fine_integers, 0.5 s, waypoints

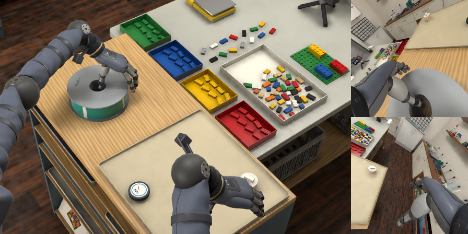R 596 5 1167, 0 0 -100, 100 0 0, 96, tips 15 -12 123, 21 106 124, 4 106 125, -13 107 122, -28 104 102. L 496 684 929, 1 -10 -99, -91 42 -5, 92, tips 15 7 125, 21 -100 126, 4 -100 126, -13 -100 121, -27 -100 105. Camera 250 -602 2218, 22 63 -74, 95 -30 3
59587,453,116693,22215,22213,-10,9600,1493,-1194,12310,2112,10564,12424,394,10618,12530,-1256,10667,12163,-2816,10435,10223,49565,68425,92852,16657,-26083,1413,9162,1536,668,12452,2099,-9998,12554,449,-9988,12584,-1303,-10007,12129,-2745,-10000,10461

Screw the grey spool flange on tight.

59604,456,116681,22214,22215,-5,9600,1493,-1193,12310,2112,10562,12425,394,10616,12531,-1256,10666,12164,-2816,10434,10224,50171,72296,92974,23764,-20232,1552,9228,1537,743,12442,2091,-10025,12553,455,-10012,12583,-1298,-10033,12125,-2731,-10067,10406
